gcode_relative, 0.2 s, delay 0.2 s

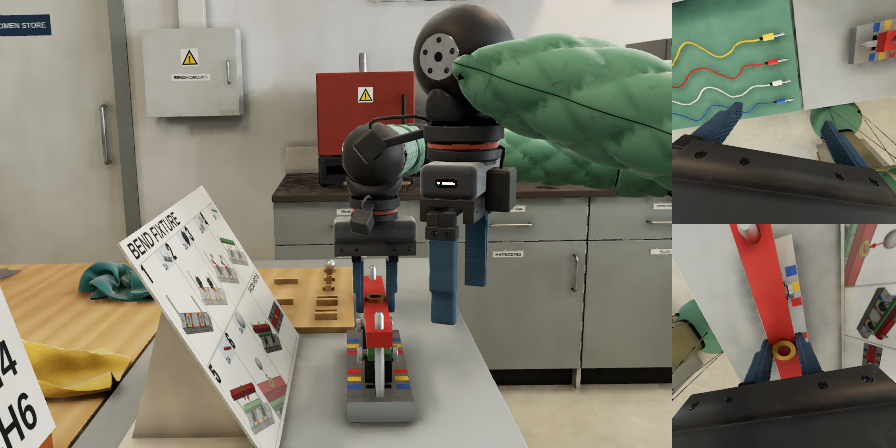R 734 128 118, 0 0 -100, 100 -3 0, 32. L 678 452 233, 0 0 -100, -42 -91 0, 110. Camera 802 1063 420, -2 -98 -20, -100 2 -2

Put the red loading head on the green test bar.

T1 G91 G1 X-0.3 Y-0.1 Z-3.2 A0.0 B0.0 C0.0 S0.0
